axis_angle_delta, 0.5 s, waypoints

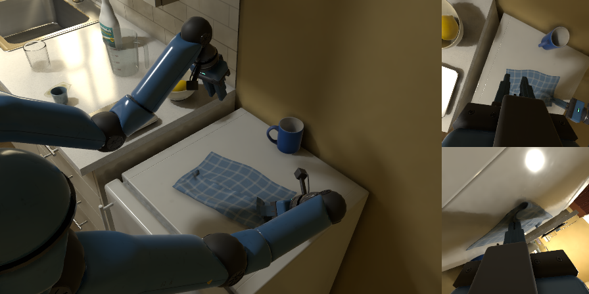R 644 -114 30, -9 73 -68, -90 23 36, 2. L 706 162 245, 33 3 -94, 22 -98 5, 24. Camera 64 -546 922, 50 54 -68, 74 -67 2

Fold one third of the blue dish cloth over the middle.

right position: -1.1 -0.2 0.2; rotation: 0.38 -0.59 0.72 0.1; gripper: 2.4
left position: 0.0 0.0 0.0
